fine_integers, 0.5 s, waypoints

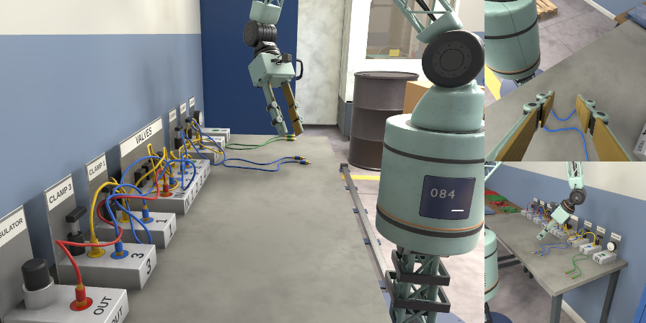R -33 -425 972, 49 34 -81, 67 -73 10, 52. Camera 1160 -372 1249, -94 -16 -31, -17 99 -1
-3292,-42467,97180,-26499,-10827,-9147,5193

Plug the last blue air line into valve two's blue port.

-5576,-37850,91261,-24347,-6508,-14075,5193
